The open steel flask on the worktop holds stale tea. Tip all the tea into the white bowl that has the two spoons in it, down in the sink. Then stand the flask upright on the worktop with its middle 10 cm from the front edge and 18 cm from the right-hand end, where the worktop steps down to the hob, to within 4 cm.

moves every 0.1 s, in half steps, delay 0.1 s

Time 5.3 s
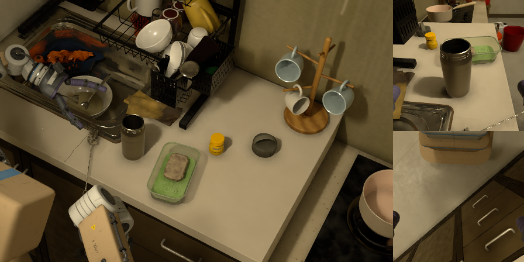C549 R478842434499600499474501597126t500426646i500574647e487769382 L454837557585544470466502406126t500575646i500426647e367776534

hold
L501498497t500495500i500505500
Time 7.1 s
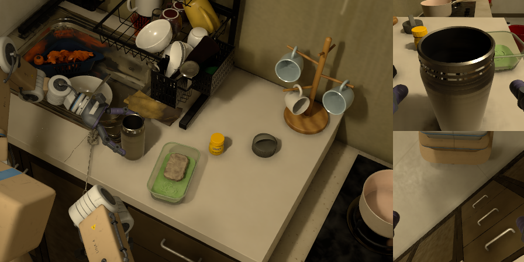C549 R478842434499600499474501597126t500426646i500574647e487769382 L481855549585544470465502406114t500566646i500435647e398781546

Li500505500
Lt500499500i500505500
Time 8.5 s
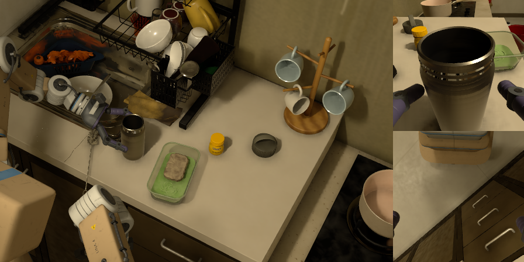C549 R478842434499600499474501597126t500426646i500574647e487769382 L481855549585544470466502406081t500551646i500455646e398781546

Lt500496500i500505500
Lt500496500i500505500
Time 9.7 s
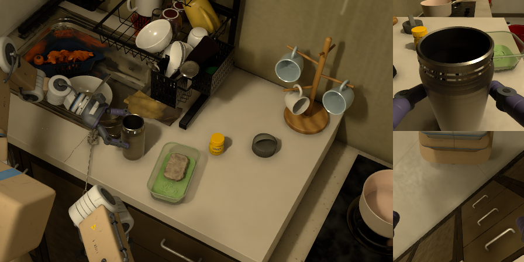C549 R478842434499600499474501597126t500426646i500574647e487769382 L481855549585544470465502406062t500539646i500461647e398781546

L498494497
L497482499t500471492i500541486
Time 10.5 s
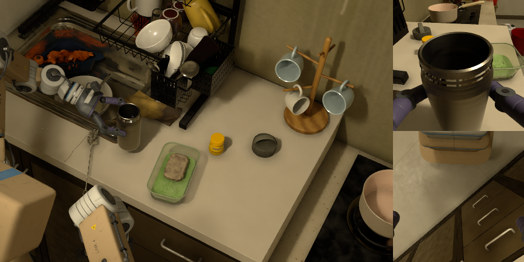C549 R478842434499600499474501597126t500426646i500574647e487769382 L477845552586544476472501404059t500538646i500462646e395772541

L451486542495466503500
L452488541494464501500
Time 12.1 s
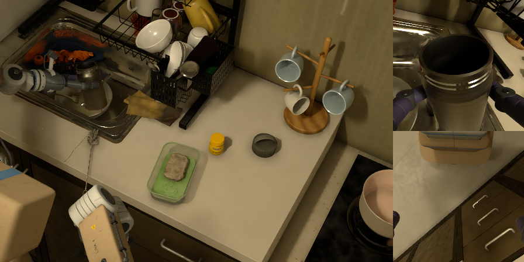C549 R478842434499600499474501597126t500426646i500574647e487769382 L449846590580545539558456432059t500538646i500462646e383768536

L489512525479478487500
L492510518481482488500
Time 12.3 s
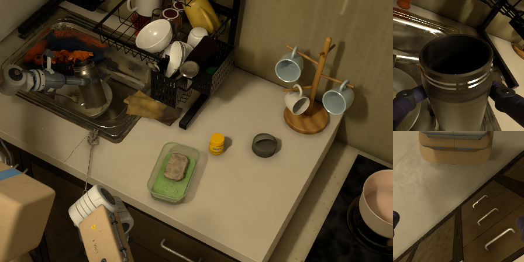C549 R478842434499600499474501597126t500426646i500574647e487769382 L447847593578545543562448442059t500538646i500462646e383769536

L494506513486486492500
L496502505494492497500
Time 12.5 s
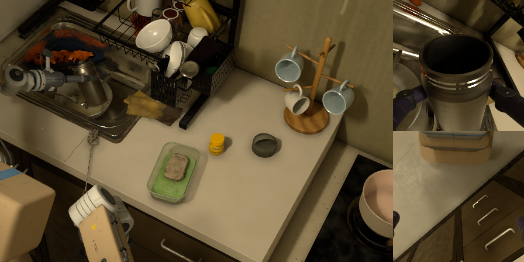C549 R478842434499600499474501597126t500426646i500574647e487769382 L447849596577545545563440451059t500538646i500462646e382771537

L497496499497498499500
hold
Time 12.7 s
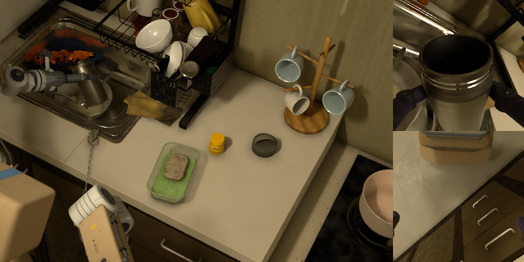C549 R478842434499600499474501597126t500426646i500574647e487769382 L446850597576545546564438455059t500538646i500462646e382771538

hold
L498496497
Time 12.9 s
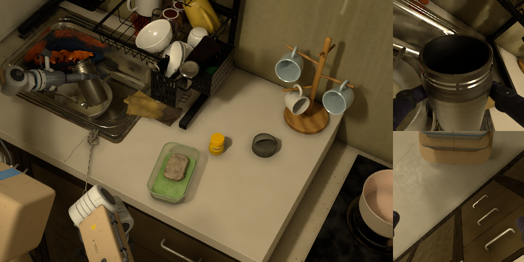C549 R478842434499600499474501597126t500426646i500574647e487769382 L446850597576546546564438455059t500538646i500462646e382771538

hold
L497494495
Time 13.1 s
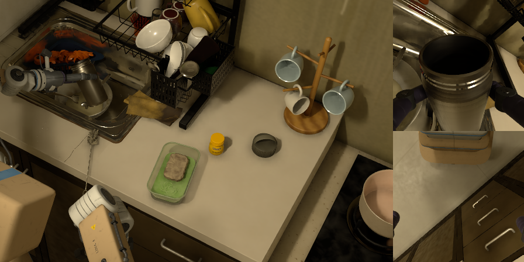C549 R478842434499600499474501597126t500426646i500574647e487769382 L446850597576546546564438455059t500538646i500462646e382771538

L496492493
hold
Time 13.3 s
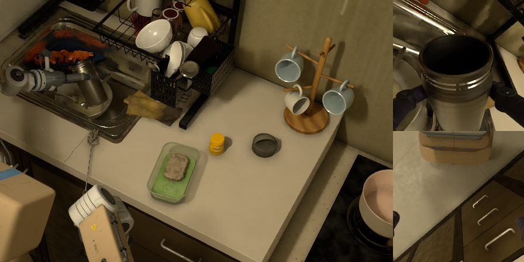C549 R478842434499600499474501597126t500426646i500574647e487769382 L446850597576546546564438455059t500538646i500462646e382771537

hold
hold
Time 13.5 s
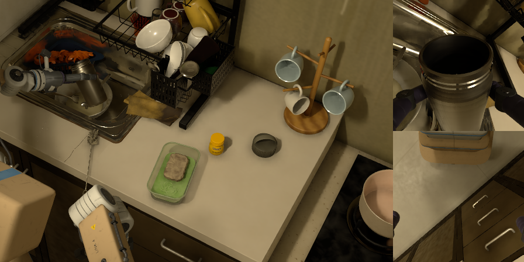C549 R478842434499600499474501597126t500426646i500574647e487769382 L446849596576546546564438455059t500538646i500462646e382771537

L504502502492496493500
L508510507481490488500
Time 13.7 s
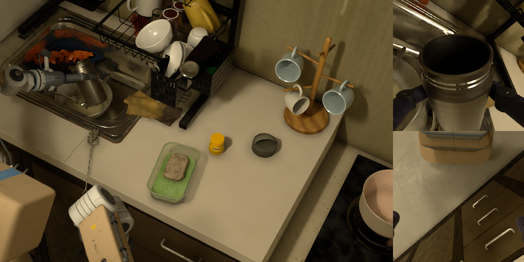C549 R478842434499600499474501597126t500426646i500574647e487769382 L446849596576546546564438455059t500538646i500462646e382771537

L510514510477488483500
L510514513473488481500
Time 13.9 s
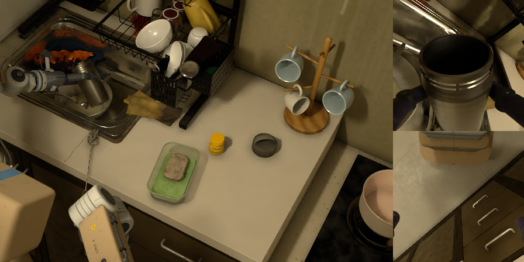C549 R478842434499600499474501597126t500426646i500574647e487769382 L447851597577545545563432461059t500538646i500462646e382773538

L511516515473488481500
L510516513472486484500
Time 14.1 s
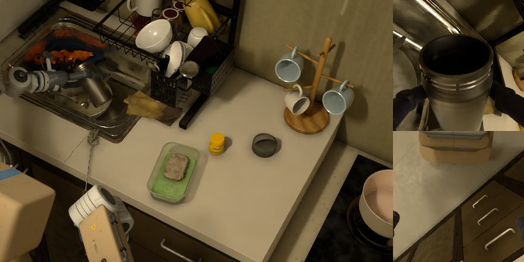C549 R478842434499600499474501597126t500426646i500574647e487769382 L449853599578544544559424472059t500538646i500462646e381776540

L508516514471486482500
L508516514473488481500
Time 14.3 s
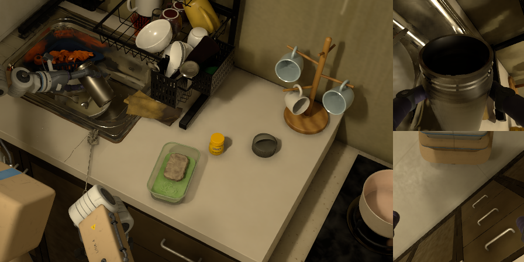C549 R478842434499600499474501597126t500426646i500574647e487769382 L450855601579544543555418483059t500538646i500462646e380779541

L505518513474488483500
L504516511473488485500
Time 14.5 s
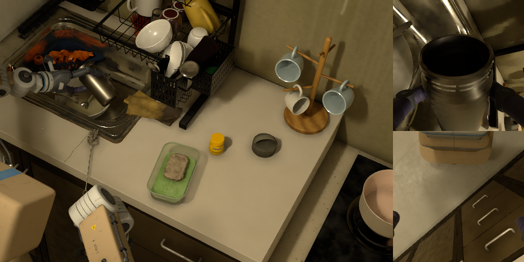C549 R478842434499600499474501597126t500426646i500574647e487769382 L451857603580542542549413494059t500538646i500462646e380782543

L503512510476488486500
L502508508479490487500
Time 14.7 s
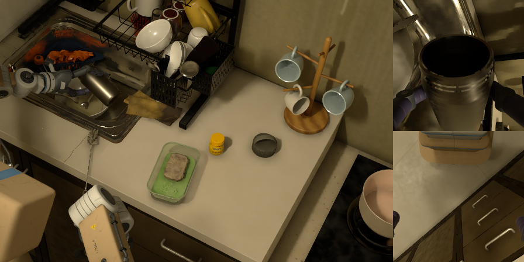C549 R478842434499600499474501597126t500426646i500574647e487769382 L452859604581542542544410506059t500538646i500462646e380785544

L501508509480490489500
L501508509481490488500
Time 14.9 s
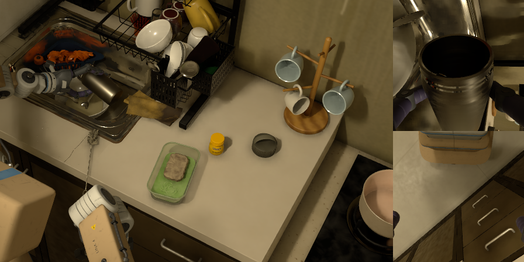C549 R478842434499600499474501597126t500426646i500574647e487769382 L453860606581541541539409515059t500538646i500462646e379787544

L501506506481490488500
L499504505481490488500
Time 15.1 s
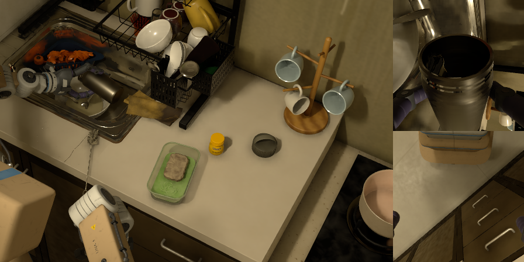C549 R478842434499600499474501597126t500426646i500574647e487769382 L453862607581541541534409523059t500538646i500462646e379789545

L498500504481492488500
L498496504482492489500
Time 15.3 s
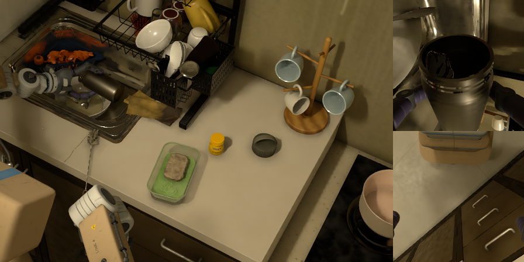C549 R478842434499600499474501597126t500426646i500574647e487769382 L453863608582540541529409531059t500538646i500462646e379791546

L497494506482492489500
L496494505482492489500
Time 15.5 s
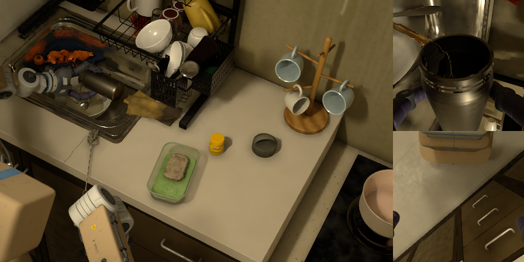C549 R478842434499600499474501597126t500426646i500574647e487769382 L453863609582539541524411538059t500538646i500462646e379791546

L495496503483492491500
L497494502483492491500
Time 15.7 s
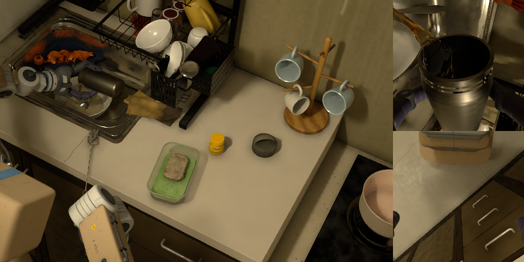C549 R478842434499600499474501597126t500426646i500574647e487769382 L453862610583539541519413545059t500538646i500462646e379792546

L498494504485494490500
L496494505482494489500
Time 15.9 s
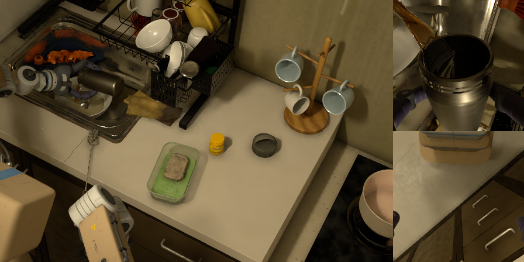C549 R478842434499600499474501597126t500426646i500574647e487769382 L452862611583539541515415551059t500538646i500462646e378792546

L496494505482492489500
L496492505482490489500
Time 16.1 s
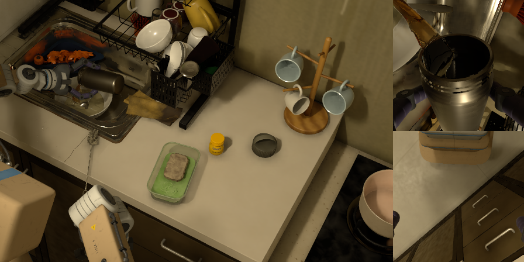C549 R478842434499600499474501597126t500426646i500574647e487769382 L452862612583538540510418557059t500538646i500462646e378793546

L494490506480490489500
L494492506479490487500
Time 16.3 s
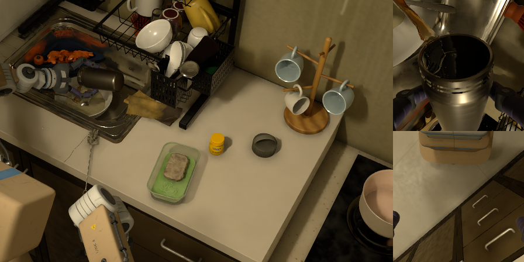C549 R478842434499600499474501597126t500426646i500574647e487769382 L452862612583538541505422562059t500538646i500462646e378793546

L494492506479490487500
L494490506479490487500
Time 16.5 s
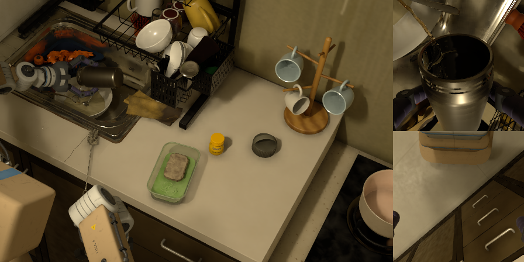C549 R478842434499600499474501597126t500426646i500574647e487769382 L451861614584537541497429570059t500538646i500462646e377794546

L494490506479490487500
L494490506480490489500
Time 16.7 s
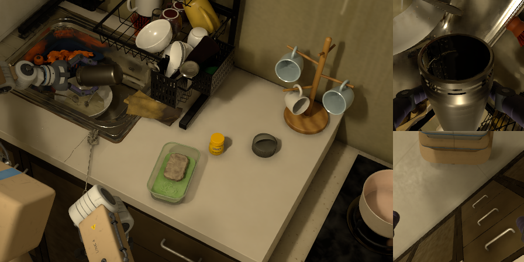C549 R478842434499600499474501597126t500426646i500574647e487769382 L451860615584536541491436576059t500538646i500462646e377795546

L494490506481492490500
L493492504484494493500
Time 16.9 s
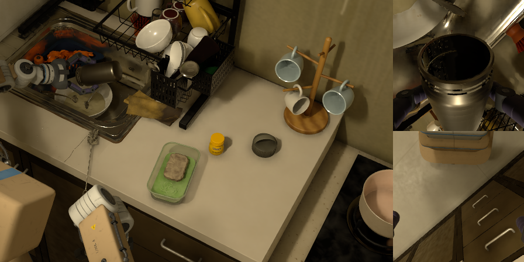C549 R478842434499600499474501597126t500426646i500574647e487769382 L450860616584536541487440579059t500538646i500462646e377795546

L496494500493496495500
hold
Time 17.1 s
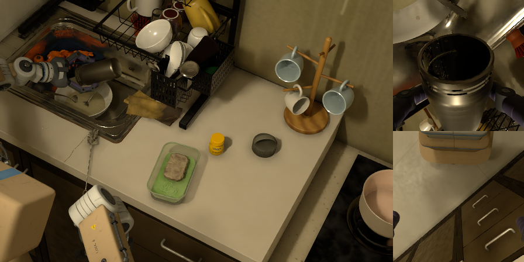C549 R478842434499600499474501597126t500426646i500574647e487769382 L450859617584536541483446583059t500538646i500462646e376795546

hold
hold
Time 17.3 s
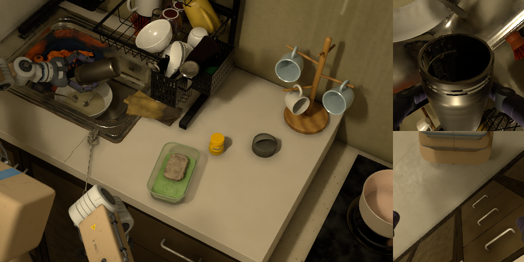C549 R478842434499600499474501597126t500426646i500574647e487769382 L450859617584536541482447583059t500538646i500462646e376795546

hold
hold
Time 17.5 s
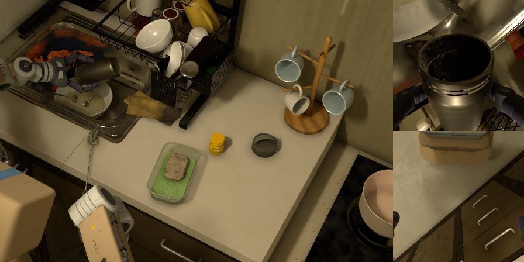C549 R478842434499600499474501597126t500426646i500574647e487769382 L450859617584536541482447583059t500538646i500462646e376795546

hold
hold
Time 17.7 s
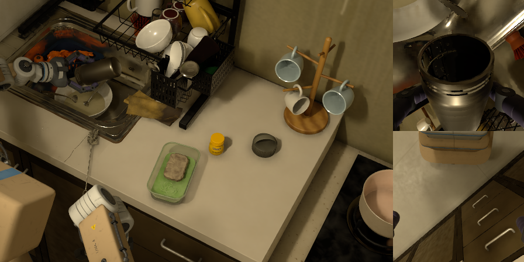C549 R478842434499600499474501597126t500426646i500574647e487769382 L450859617584536541482447583059t500538646i500462646e376795546

hold
hold
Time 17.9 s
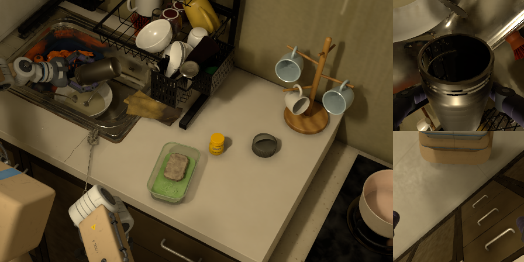C549 R478842434499600499474501597126t500426646i500574647e487769382 L450859617584536541482447583059t500538646i500462646e376795546

hold
hold
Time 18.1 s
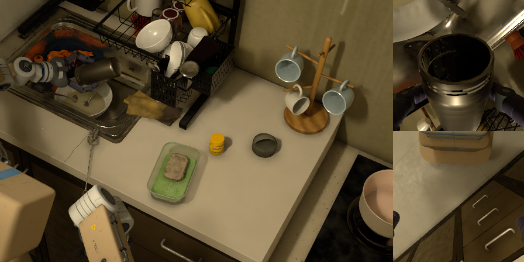C549 R478842434499600499474501597126t500426646i500574647e487769382 L450859617584536541482447583059t500538646i500462646e376795546

hold
hold
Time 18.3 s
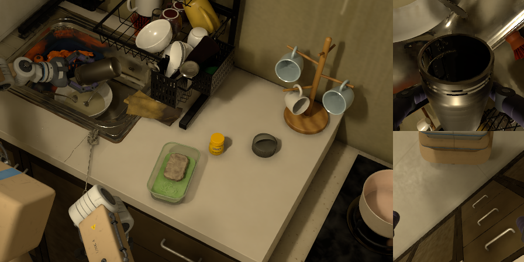C549 R478842434499600499474501597126t500426646i500574647e487769382 L450859617584536541482447583059t500538646i500462646e376795546

hold
hold
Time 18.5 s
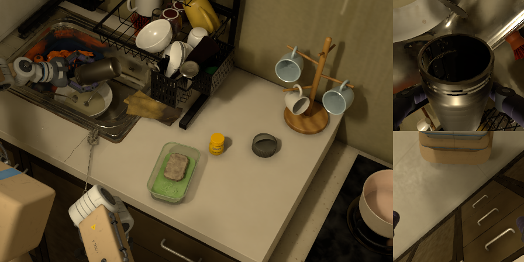C549 R478842434499600499474501597126t500426646i500574647e487769382 L450859617584536541482447583059t500538646i500462646e376795546

hold
hold
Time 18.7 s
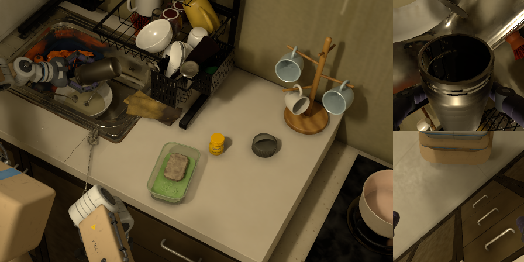C549 R478842434499600499474501597126t500426646i500574647e487769382 L450859617584536541482447583059t500538646i500462646e376795546

hold
hold
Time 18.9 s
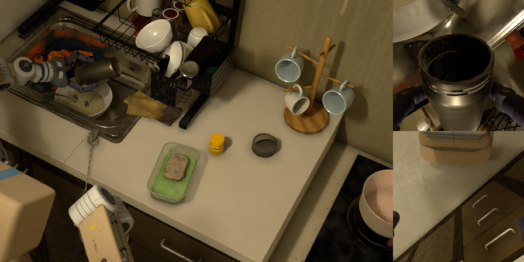C549 R478842434499600499474501597126t500426646i500574647e487769382 L450859617584536541482447583059t500538646i500462646e376795546

hold
hold
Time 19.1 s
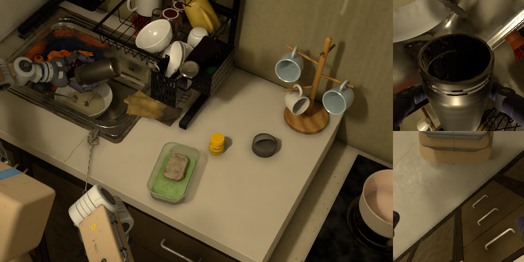C549 R478842434499600499474501597126t500426646i500574647e487769382 L450859617584536541482447583059t500538646i500462646e376795546

hold
hold
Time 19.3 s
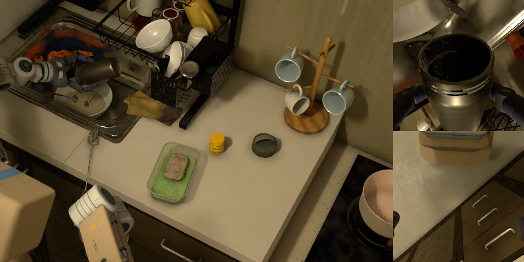C549 R478842434499600499474501597126t500426646i500574647e487769382 L450859617584536541482447583059t500538646i500462646e376795546

hold
hold
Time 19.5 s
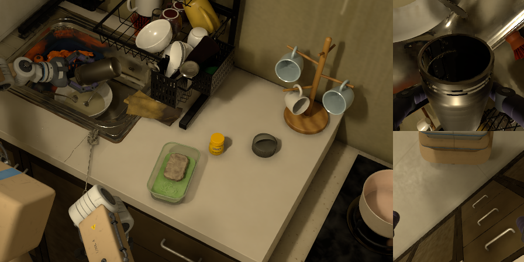C549 R478842434499600499474501597126t500426646i500574647e487769382 L450859617584536541482447583059t500538646i500462646e376795546

hold
hold
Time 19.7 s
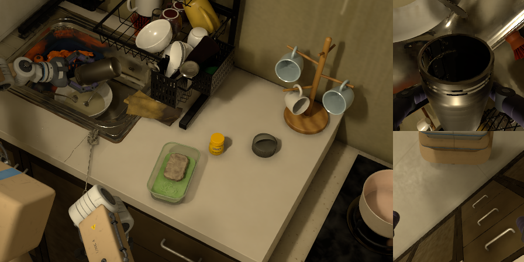C549 R478842434499600499474501597126t500426646i500574647e487769382 L450859617584536541482447583059t500538646i500462646e376795546

hold
hold
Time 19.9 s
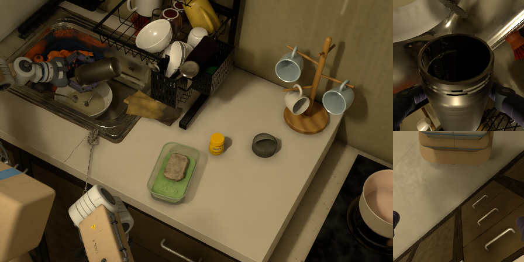C549 R478842434499600499474501597126t500426646i500574647e487769382 L450859617584536541482447583059t500538646i500462646e376795546

hold
hold
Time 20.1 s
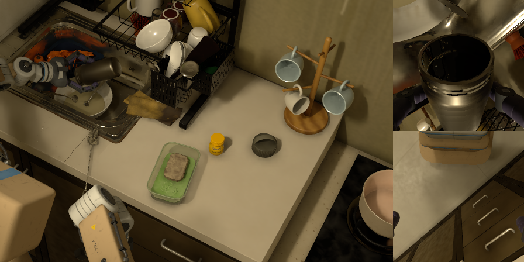C549 R478842434499600499474501597126t500426646i500574647e487769382 L450859617584536541482447583059t500538646i500462646e376795546

hold
hold
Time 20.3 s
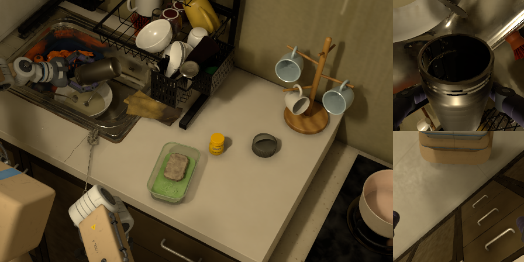C549 R478842434499600499474501597126t500426646i500574647e487769382 L450859617584536541482447583059t500538646i500462646e376795546

hold
hold
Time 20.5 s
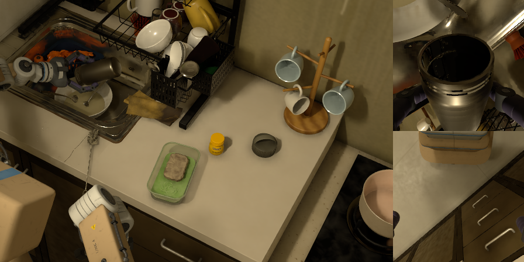C549 R478842434499600499474501597126t500426646i500574647e487769382 L450859617584536541482447583059t500538646i500462646e376795546

hold
hold
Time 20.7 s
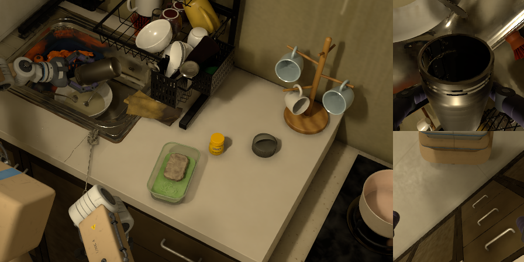C549 R478842434499600499474501597126t500426646i500574647e487769382 L450859617584536541482447583059t500538646i500462646e376795546

hold
hold
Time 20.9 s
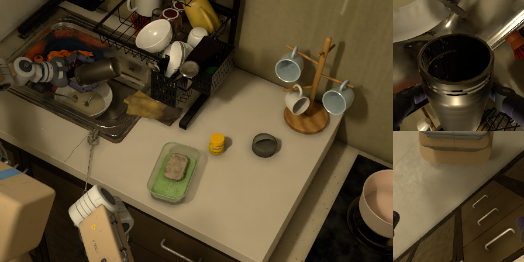C549 R478842434499600499474501597126t500426646i500574647e487769382 L450859617584536541482447583059t500538646i500462646e376795546

hold
hold
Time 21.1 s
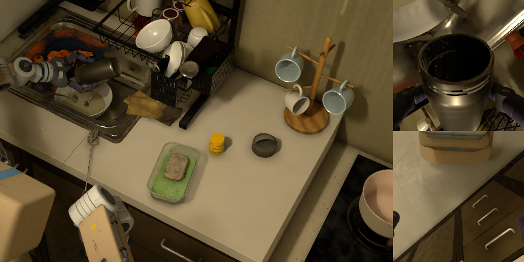C549 R478842434499600499474501597126t500426646i500574647e487769382 L450859617584536541482447583059t500538646i500462646e376795546

hold
hold
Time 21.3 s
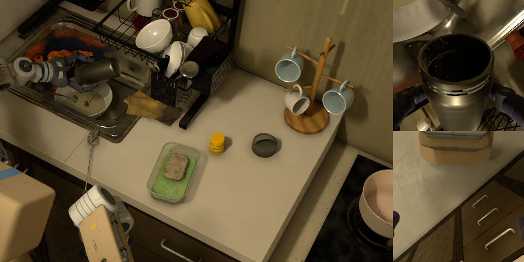C549 R478842434499600499474501597126t500426646i500574647e487769382 L450859617584536541482447583059t500538646i500462646e376795546

hold
hold
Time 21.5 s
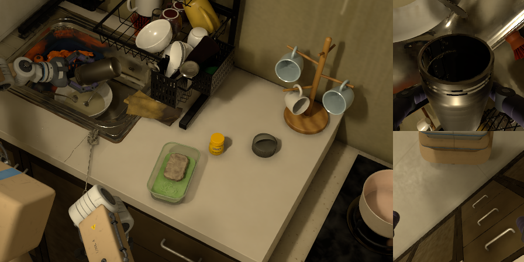C549 R478842434499600499474501597126t500426646i500574647e487769382 L450859617584536541482447583059t500538646i500462646e376795546

hold
hold
